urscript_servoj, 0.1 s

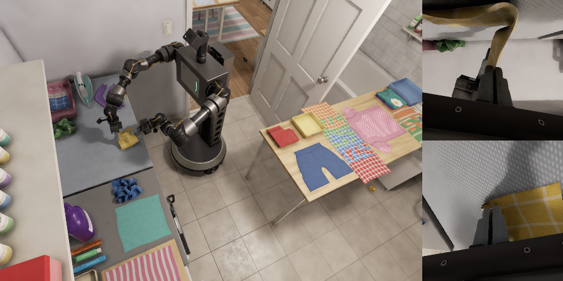R joints 98 -5 -118 45 -50 28 -8, 705 18 907, 17 33 -93, -29 -88 -37, 2. L joints 87 17 -132 114 52 -78 -121, 611 43 932, 93 -23 -28, 30 92 25, 2. Torso joints 680. Base. Camera 842 1013 2238, -40 -40 -83, -80 60 9
servoj([1.7146, -0.0944, -2.0636, 0.7776, -0.8748, 0.4957, -0.1441]) # right
rq_move(250) # right
servoj([1.5140, 0.2908, -2.3050, 1.9904, 0.9051, -1.3592, -2.1180]) # left
rq_move(250) # left
set_torso([0.680])
set_base([0.000, 0.000, 0.0000])

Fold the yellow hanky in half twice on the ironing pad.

servoj([1.7128, -0.0044, -2.0054, 0.9063, -0.8328, 0.4076, -0.1472]) # right
rq_move(247) # right
servoj([1.4377, 0.3253, -2.1347, 1.9897, 0.6884, -1.3737, -2.2055]) # left
rq_move(248) # left
set_base([0.000, 0.000, 0.0002])
